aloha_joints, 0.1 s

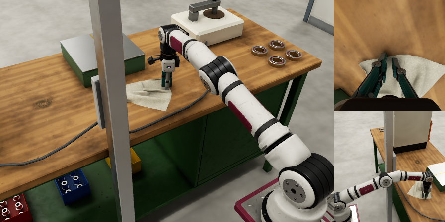R joints 86 69 -24 34 23 79 108, 258 -729 919, 0 -1 -100, 45 89 0, 12. Torso joints 391. Camera 891 238 1775, -41 -63 -66, -85 53 3
[1.495, 1.208, -0.419, 0.592, 0.403, 1.381, 1.884, 0.10, 0.391]

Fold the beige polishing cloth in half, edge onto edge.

[1.511, 1.210, -0.411, 0.594, 0.396, 1.377, 1.818, 0.10, 0.390]
